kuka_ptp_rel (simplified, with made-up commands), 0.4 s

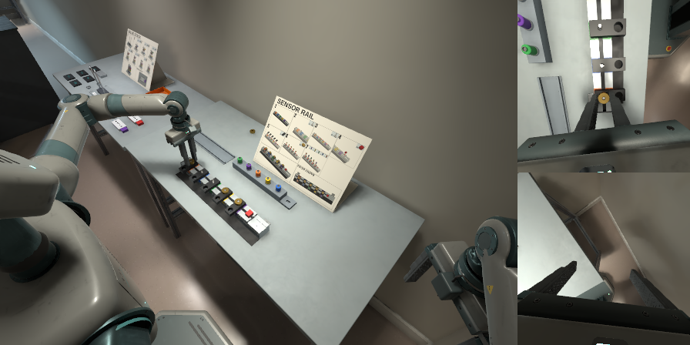R joints 103 70 -79 100 -81 112 -108, 525 -498 245, 0 0 -100, -65 -76 0, 128. L joints 87 65 -84 114 90 -93 -36, 527 385 80, -1 0 -100, -100 -9 1, 27. Torso joints 655. Base. Camera 174 -387 814, 48 51 -71, 71 -70 -1

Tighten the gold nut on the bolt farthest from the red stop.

L: PTP_REL {A1 -0.81, A2 0.17, A3 1.04, A4 0.25, A5 -0.33, A6 -0.14, A7 -47.85}
L: GRIP(17.9)
